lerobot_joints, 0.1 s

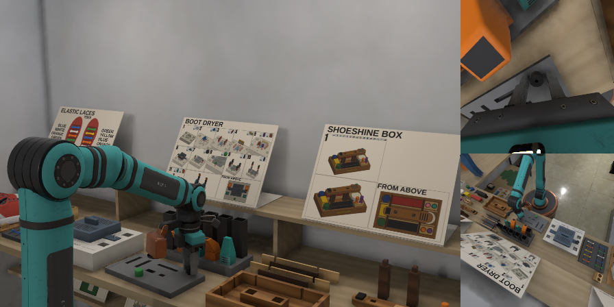R joints 14 -2 117 0 65 -153, 587 -130 819, 0 0 -100, -66 -75 0, 37. Camera -790 -626 1461, 95 25 -19, 26 -97 0
{"j1.pos": 13.8, "j2.pos": -2.1, "j3.pos": 117.2, "j4.pos": -0.1, "j5.pos": 64.6, "j6.pos": -152.5, "grip.pos": 34}

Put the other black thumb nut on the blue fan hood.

{"j1.pos": 13.8, "j2.pos": -2.1, "j3.pos": 117.2, "j4.pos": 0.0, "j5.pos": 64.7, "j6.pos": -152.5, "grip.pos": 31}
